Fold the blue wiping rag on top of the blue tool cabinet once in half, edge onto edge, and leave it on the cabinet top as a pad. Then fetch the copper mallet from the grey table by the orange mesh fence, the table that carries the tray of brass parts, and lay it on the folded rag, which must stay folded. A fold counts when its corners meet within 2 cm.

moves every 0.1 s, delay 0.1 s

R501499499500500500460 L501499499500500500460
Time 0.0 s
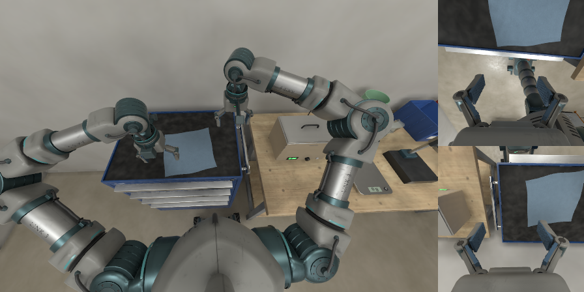C557 R510604343500600501400500491096e582565309 L447617311500600499600500508096e376577277

R499503497500504500460 L499502500500495500460
R495510494499511501460 L495506501499487499460
R492514492498515501460 L492509502499483498460
R491515492498516501463 L490511503499482498461
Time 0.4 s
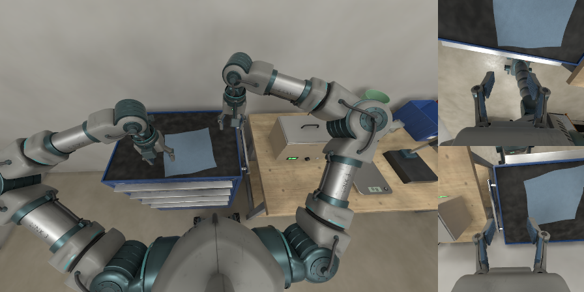C557 R509608342499600499400499502052e582566309 L445619312501600498598499520054e375578277

R491515492499516501500 L490511503499481499500
R492515492499516502500 L491510503499481499500
R493515492499516502500e498500501 L492509503499482499500e494504494
R493515492498516501500 L492510502499482498500e494505493
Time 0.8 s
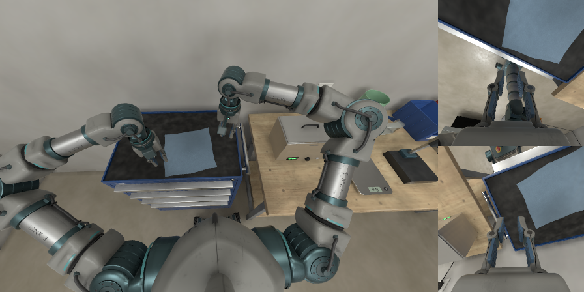C557 R505615339497600498404497526026e581567310 L441625314504600497588498547026e372582274

R492515492498516501500 L493510502500481498500e494506494
R493516492499516502500 L492511503499481499500
R494516493499516502500 L493511503499482499500
R495516494498516501500 L494511502499482499500
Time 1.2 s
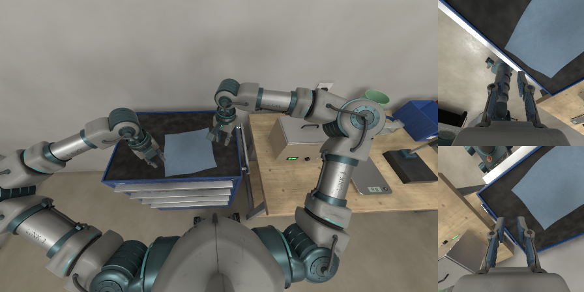C557 R501623336494600497413497549026e580566310 L437630316507600497571497570026e369584271

R495516494498516501500 L494511502499482498500
R495517494499516502500 L494512502499482498500
R495517495499516502500 L495512501499481499500
R497517496499516501500 L496512501500481499500
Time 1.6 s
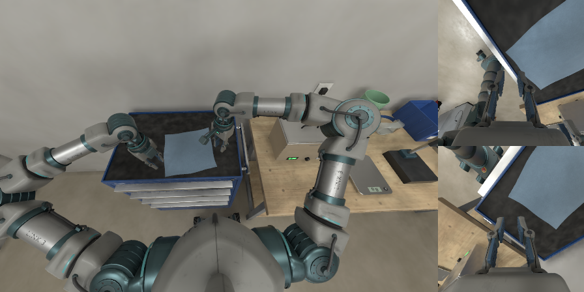C557 R498631334491600496428497569026e579568311 L434636317510599498548497587026e366588269

R498518496499516501500e497501501 L497513501500482499500e497504495
R498518496499516502500e498501501 L498514501499482498500
R499517497499515502500e498502502 L499513500499481498500
R500517498498515502500 L499513500499481499500
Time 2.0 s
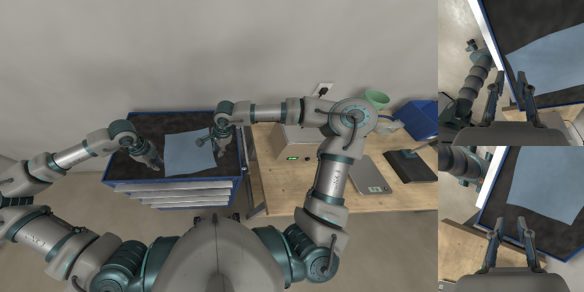C557 R497639333489599496447497585026e578568312 L432642318513599500522497598026e364590266

R500518498498516501500 L499514500499482499500
R500518498499516501500 L499514500499482499500
R500518498499515501500 L500513499499483498500
R499515498499514501500 L500511499500484498500
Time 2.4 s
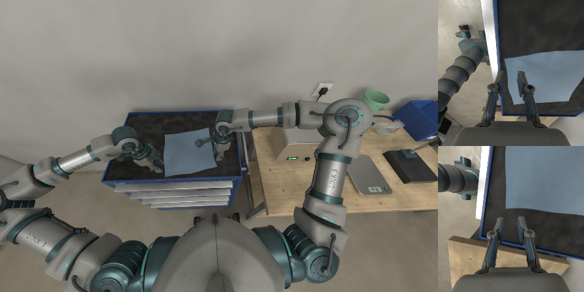C558 R496648332486599496469499595026e577569313 L431649318515599502493499600026e363593265

R500510498500510501500 L500507499500489499500
R501503498500504501500
L502499499500499500500
hold
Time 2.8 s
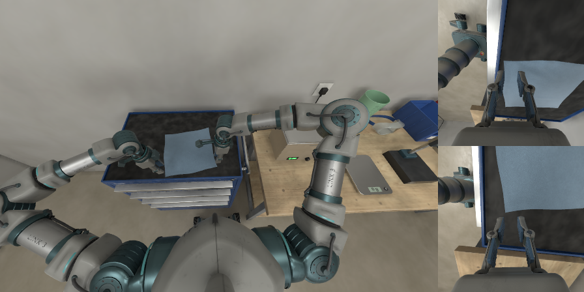C557 R496652332485599497480500598026e577570314 L431652319516599503480500598026e362595264

hold
R501499499
L501498499
R502498498 L502497498
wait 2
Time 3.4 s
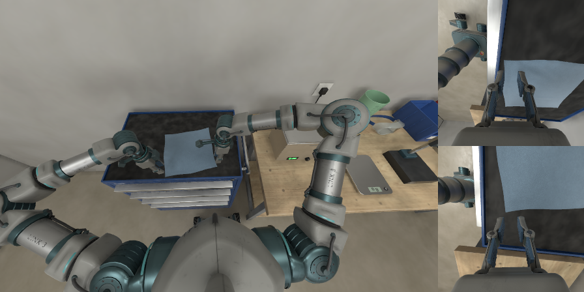C557 R496652332484599497480500598026e577570313 L431652318516599503480500598026e362595264

L501498499
hold
R500500499 L502500499
R495509498 L505508500
R490518498 L508518502
R488522498 L508523503
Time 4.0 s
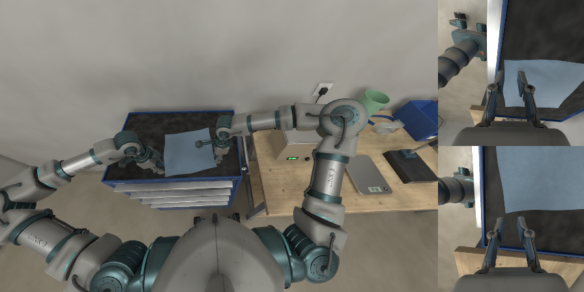C557 R495653332485599497480500598026e575570315 L432654319516599503480500598026e362595265

R490522498 L508522502
R494518498 L506517500
R498512498 L503512499
R501506498 L501506499
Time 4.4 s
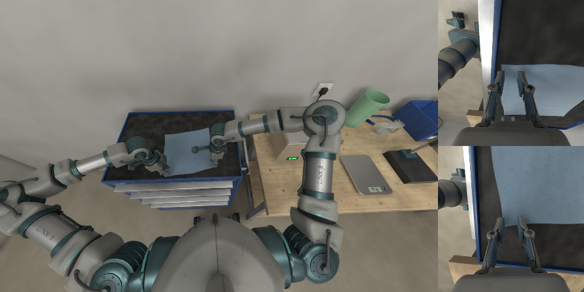C558 R490663331485599497480500598026e569575318 L435664320516599503480500598026e364598269

R502503498 L501502498
R501501499 L501501499
R501501499 L501501499
hold
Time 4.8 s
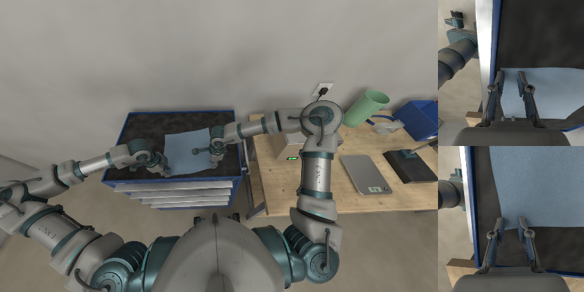C557 R490665331484599497480500598026e569576319 L435666320516599503480500598026e364599270

hold
hold
R501501500500500500492 L501501500500500501492
R501501501 L501501501
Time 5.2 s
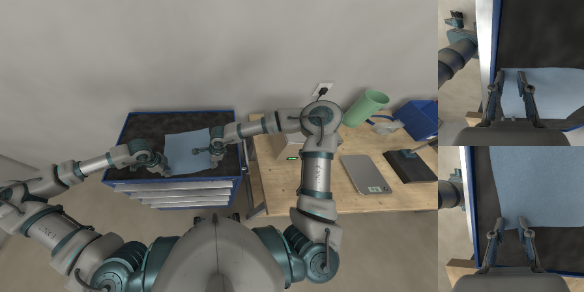C557 R490666331484599497480500598026e569576319 L435666320516599503480500598026e364599270

R501501502499499500490 L500501502500500500490
R501501502499499500493 L500501503500500500493
R500501503500500500492 L500501503500500500492
R500501502 L500501503
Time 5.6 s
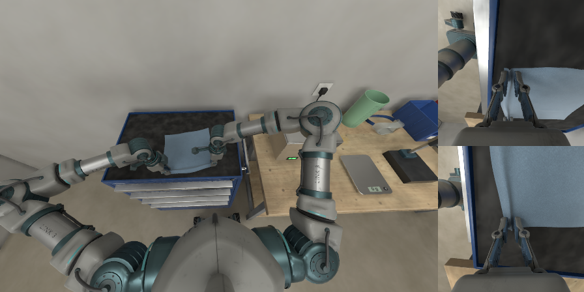C557 R489666332484599497480500598009e569576319 L435666321515599503480500598009e364599271

R501501501500500500495 L500500502501500500495
R501501502 L500501502
R501501502 L500500502500500500500
hold
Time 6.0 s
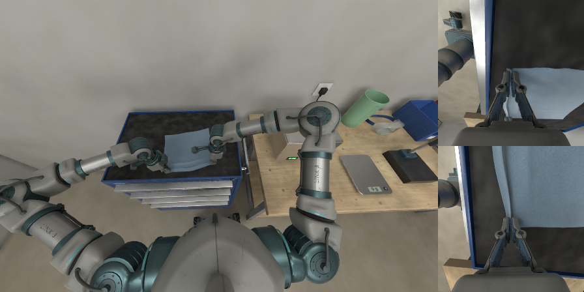C557 R489666334484599497480500598002e568577320 L435666322515599504480500598002e364599271

L501501500
hold
hold
R501488500 L501488500
R501474500499501500500 L501474500
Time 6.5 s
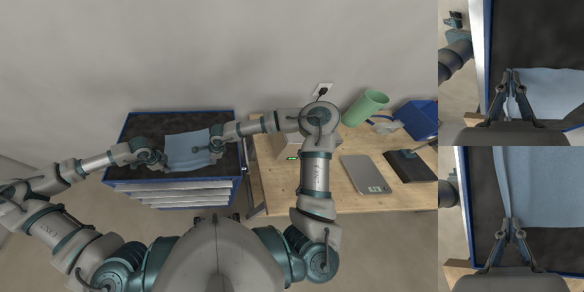C557 R489665334485599497480500598002e568577320 L434666322515599503480500598002e364599271

R501460500 L501461499
R501453499 L502452498
R502448499e505482488 L502447499e504480498
R502447499e503482488 L501447500e505479499
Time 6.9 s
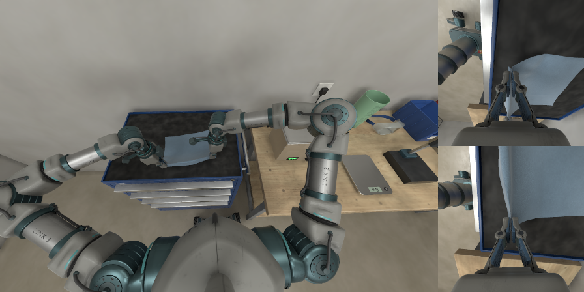C557 R489648334484599497481500598002e572571316 L435648322516599504480499598002e364595269

R501447500e502484489 L501447500e506481500
R501449500e500485490 L501448500e508481500
R501451500e498487490 L501451499
R501455499e497489492 L502455499
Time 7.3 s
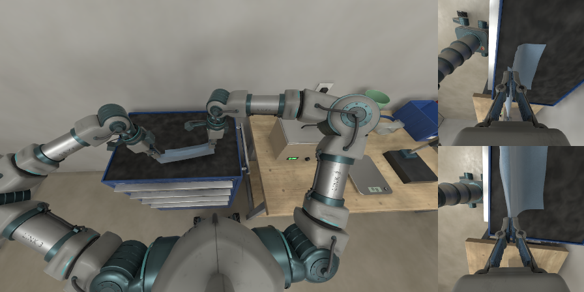C557 R489625334484599497481500598002e574563310 L434626323516599504480500598002e367586268

R501461499e495490493 L501460500
R500467501e494492495 L501466501
R500477506e493497499 L500477505
R499487511e491501503 L499487511
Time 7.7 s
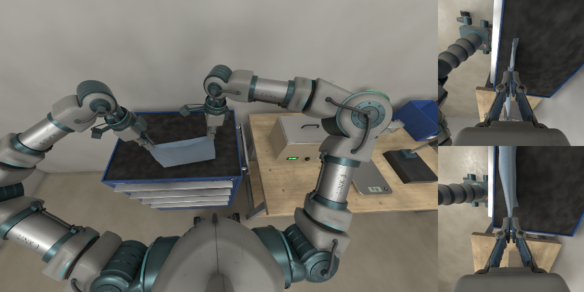C557 R489609335484599497481500598002e572558306 L434610323516599503480500598002e370579268

R497500520e488507509 L497499520
R495510528e485512513 L495510528
R494521533e483517516 L494521533
R494529535e483521518 L493528536
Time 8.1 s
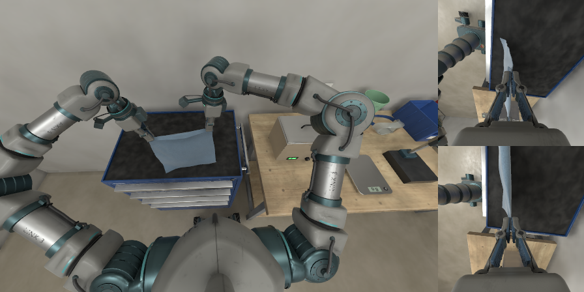C557 R487611345485599496481501598002e568560309 L432611333516599503480501598002e372578273

R494534536e481524519 L493533537
R494536536e480526518 L494535536
R494537536e478528517 L494536535
R494536535 L493536535
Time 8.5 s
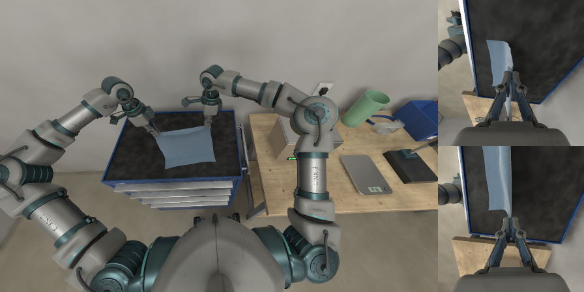C558 R484626361485599495481502598002e560570316 L429626350516599502480501598002e376583281

R495533531 L494533532
R496528525 L495528526
R498516514 L498516514
R500505503
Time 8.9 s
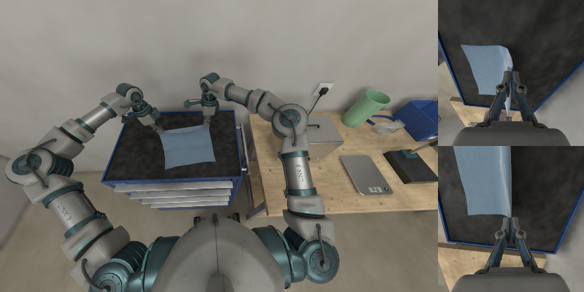C558 R481640373485599495481502598002e551582321 L427640362516599502480501598002e380589288

hold
hold
R502498499 L501499499
hold
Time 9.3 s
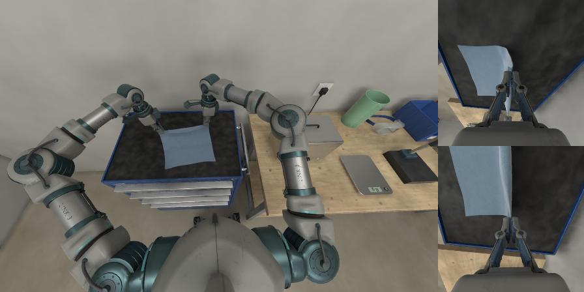C558 R481640374485599497481500598002e550583323 L427641363516599504480500598002e380590290

hold
R502498499 L501499499
R502498499
hold
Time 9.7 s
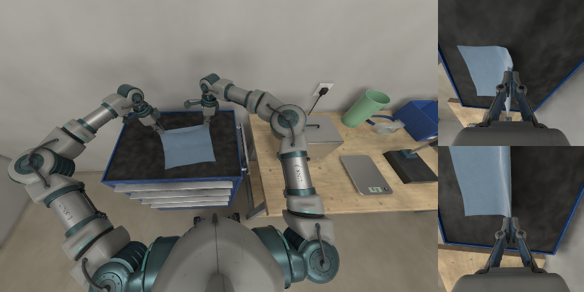C558 R481640374485599497481500598002e550583322 L427641363516599503480500598002e380590289

hold
R502499496 L501498497
R504498484500499500500 L503497486
R507497472 L506496475
R509501466 L507500470
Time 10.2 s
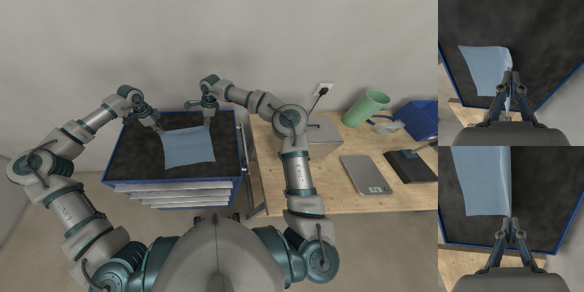C558 R482640371485599496480501598002e553581321 L427641361515599503480500598002e379590287

R509507464500500501500 L507507468
R509514463e518493496 L507514465e487504485
R509519462e515494496 L507519462
R508522463 L507522463
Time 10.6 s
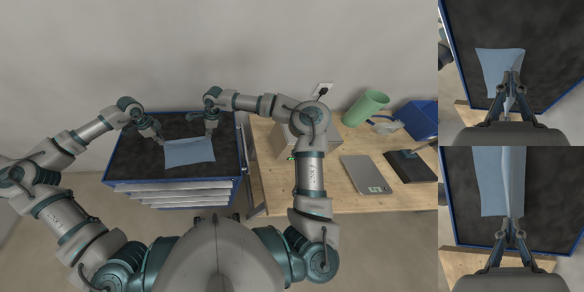C558 R485644357484599497480499598002e563576320 L429644347515599504480499598002e372591281

R508525466 L507525467
R507527472 L506528472
R506527478 L505528478
R504523485 L503522485
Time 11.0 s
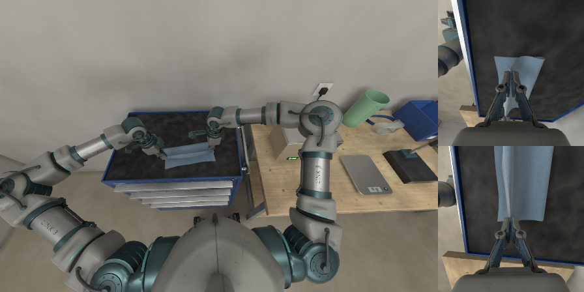C557 R487655343484599497480499598002e568576319 L432656333515599504480499598002e367596275

R503517492 L502516491
R502512498 L501512498
R501508502 L500508502
R501504502 L500503502
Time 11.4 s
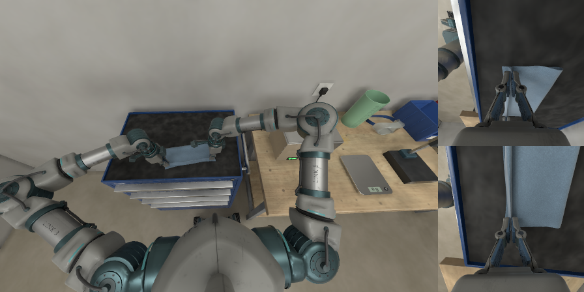C557 R488664339484599497480500598002e568579320 L432665330516599503480500598002e366599274

hold
L501499499
hold
R501499500500500500512 L501498499500500500512
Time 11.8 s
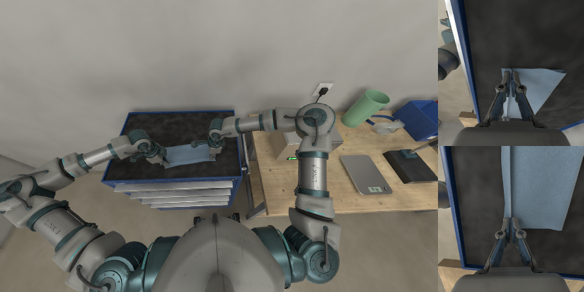C557 R488665340484599497480500598002e568580321 L432666330516599503480500598002e366600274

R501498500
R501498499500500500521 L501497499500500500526
R501497499 L501497499
R501495499 L501495499
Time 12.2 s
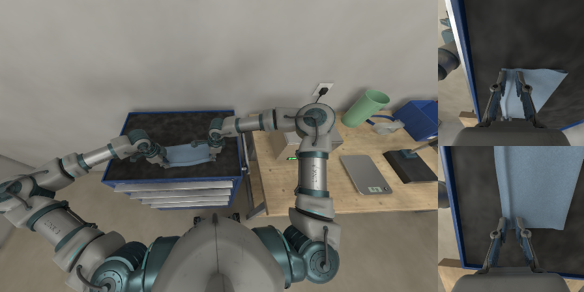C558 R488665340484599497480500598022e568580321 L432666330516599503480500598027e366600274

R501489499e498494498 L501489499
R501481499500500500540 L501482499500501501522
R501469498500500499540 L501477499
R502460498501501498540 L502474499500502502500e504488502
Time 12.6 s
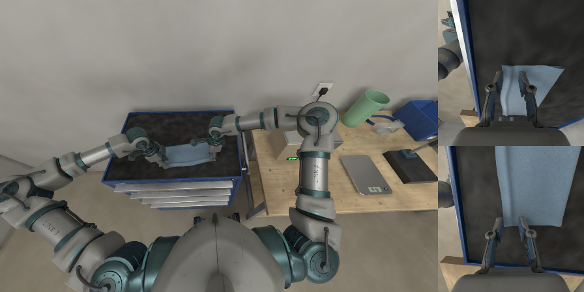C558 R488661340484599497480500598036e568577319 L432662330515599503480500598036e366598273

R509455498501502497538 L501472499499502503500e506484503
R519454497500502496500 L501470499499502503500
R532461496500502496500 L503469498499502503500
R542469495500503497500e530486482 L504469497499502504500
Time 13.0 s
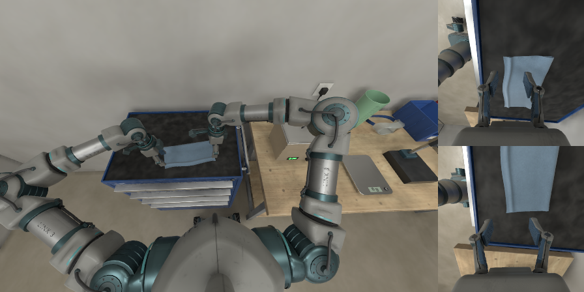C558 R492642339488599498482500598075e572568314 L432650330512599502483500599050e368592273

R548475494500503497500 L505469496500502504500
R551478494500502496500 L506469495500503504500
R551480494500502496500 L506470495499503503500
R551480494500502496500 L507470494499502503500
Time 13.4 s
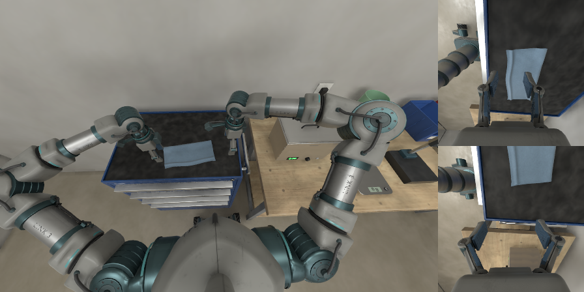C557 R511631338492600500486499599091e588564305 L433637329507600501487499599050e370586275

R550480494500502495500e531499477 L508470493499502503500
R549480494500503495500e528500477 L508471493499502503500
R544482494e525503480 L507474493500502503500
R536486495499502497500 L506479494500502503500
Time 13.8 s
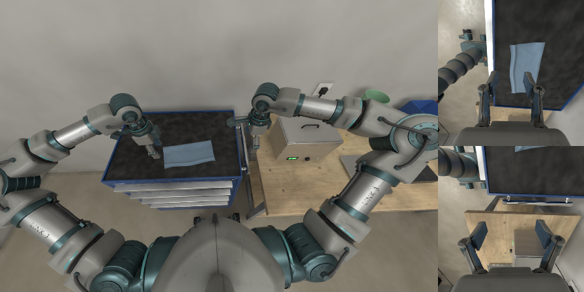C557 R532622335497600501490499599091e603564294 L436624326503600500490500600050e373580276

R521491497 L503488497
R507497499500500498500 L501496499
hold
hold
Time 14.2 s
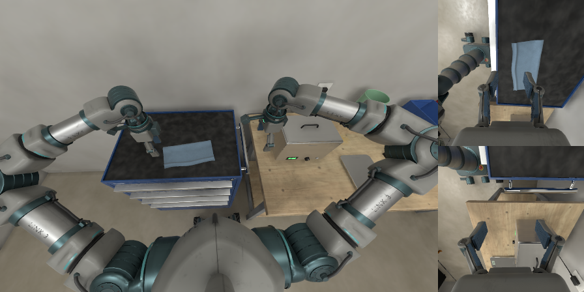C557 R542618334500600500491500600091e608565290 L437618325500600500492500600050e374577276

hold
hold
L500498498
R499498498 L499498498
L499498498
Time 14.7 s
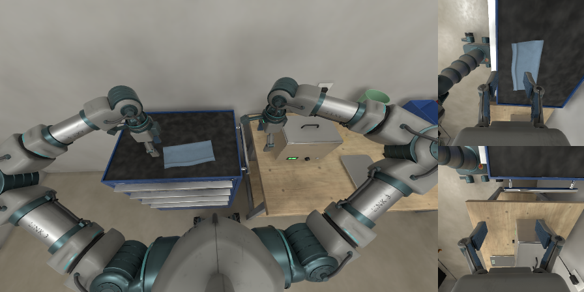C557 R542618334501600500491500600091e608565290 L437618325500600500492500600050e375577276

hold
hold
hold
B497498498
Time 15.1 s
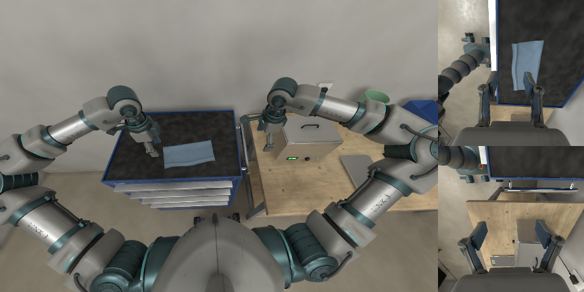C557 R541618334501600500491500600091e608565290 L437618325500600500492500600050e375577276

B489493492
B478486483
B468479474
B459474468
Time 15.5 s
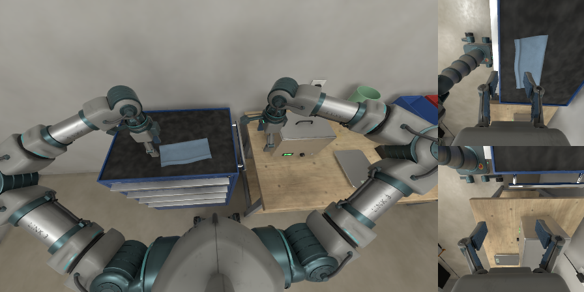C558 R543618333501600500491500600091e610565291 L439619324501600499492501600050e376577275

B452470463
B448468460
B448469460
B450471461
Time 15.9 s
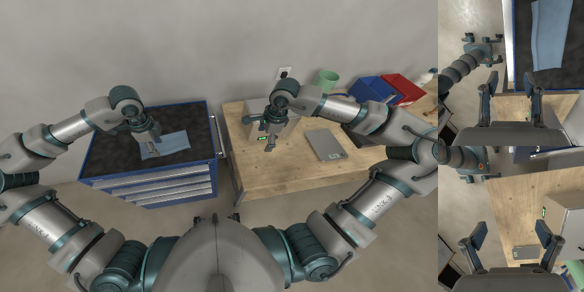C558 R543618334500600500491500600091e606565293 L438618325500600500492500600050e373576277

B455474465
B463479472
B474485480
B486491488
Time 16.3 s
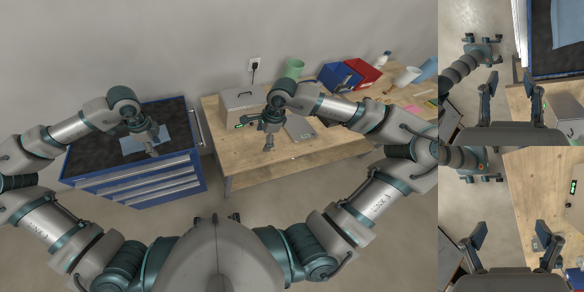C557 R540618335500600501491499600091e603565293 L436618325499600500492500600050e370577277

B495494494
B498490491
B496480482
R506499497 B494469472
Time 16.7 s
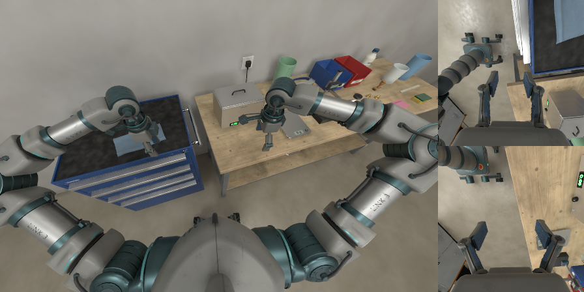C558 R541618334501600500491500600091e608564291 L437619325501600500492500600050e375577274

B491458463
B488449455
B486444449
B485441444
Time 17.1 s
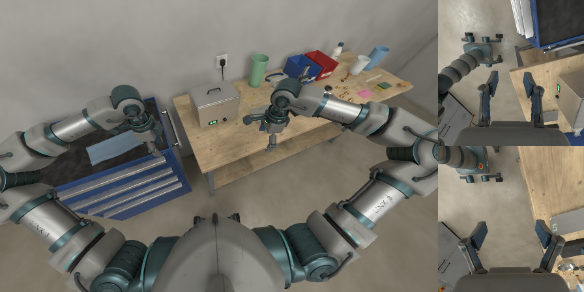C557 R545618334501600500491500600091e610566291 L441619325500600500492500600050e376576275

B484439441
B484439441
B484441442
B485444445
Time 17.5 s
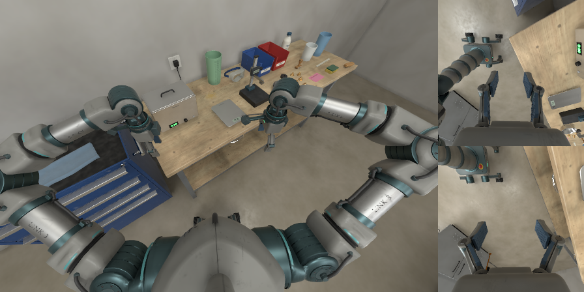C558 R542618334500600500491500600091e604565292 L437618325500600500492500600050e370577274

B486448451
B489455458
B491463466
B494474475
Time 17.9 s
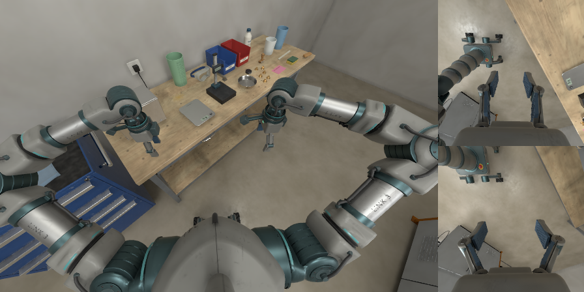C557 R540619334500600500491500600091e602565291 L436618325499600500492500600050e369577274

B497485485
B500494494
B503493493
B508485485
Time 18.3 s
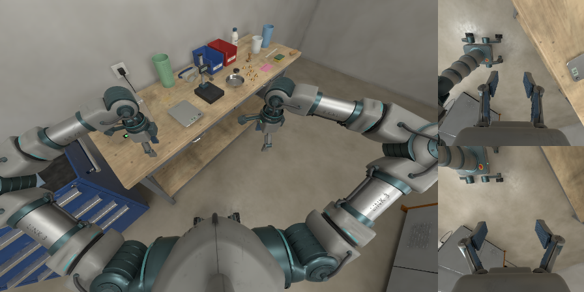C557 R539618334500600500491500600091e603564291 L434618325500600500492500600050e370578274

B512474475
B516464466
B519455458
B522449451
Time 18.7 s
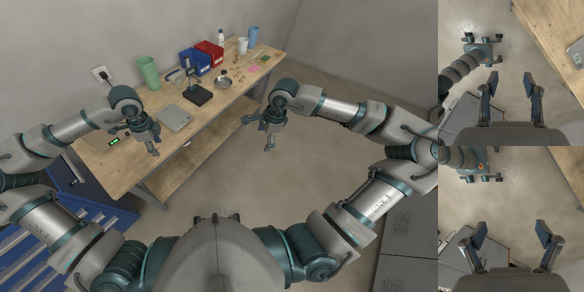C557 R545618335502600500491500600091e611565291 L440619326501600500492500600050e378577274

B524446446
B525444442
B526441440
B526441439
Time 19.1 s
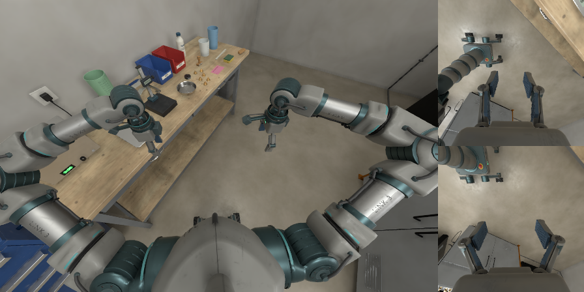C558 R543619334500600500491500600091e606566289 L439618325500600500492500600050e373576272

B526441440
B525442442
B523446447
B521452452
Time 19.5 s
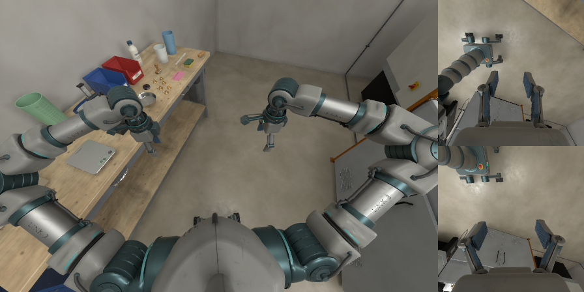C558 R542618334500600500491500600091e605565289 L437618325500600500492500600050e371577271

B518459458
B515467467
B511477476
B507486485
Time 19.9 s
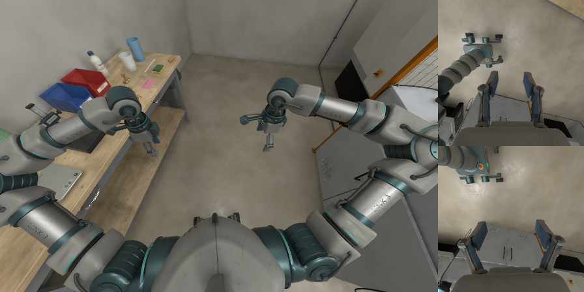C558 R540619334500600500491500600091e603565289 L436618325499600500492500600050e369577273

B503494493
B506497494
B513494487
B522487477
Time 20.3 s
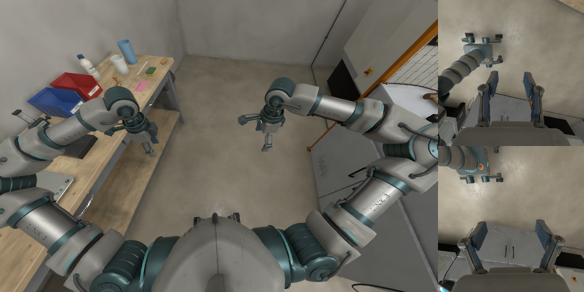C557 R540618334501600501491499600091e605564291 L435618325500600500492500600050e372578275

B531481468
B540476460
B546473453
B550471448
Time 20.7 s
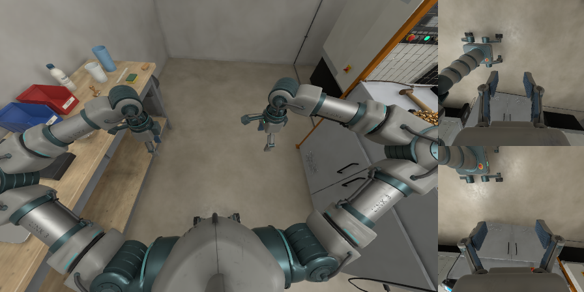C557 R544618335501600500491500600091e609565289 L439619326500600500492500600050e376577272

B554469443
B557468440
B557468440
B557467441
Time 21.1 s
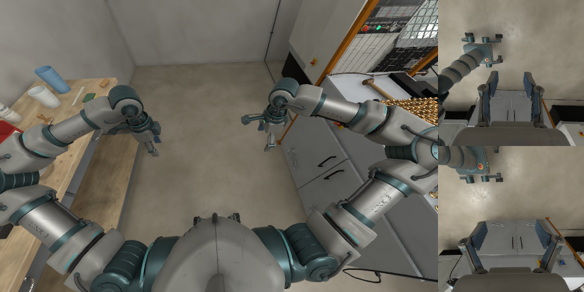C557 R542618334500600500491500600091e607565288 L438618325500600500492500600050e374577270

B555468443
B551470446
B546473451
B540477458
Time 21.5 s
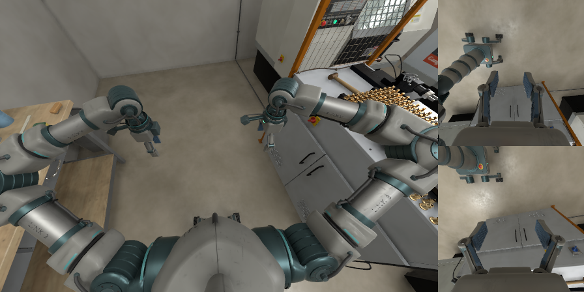C558 R542618334500600500491500600091e607565288 L438618325500600499492501600050e373577270

B533481465
B525486474
B516492484
B507497492
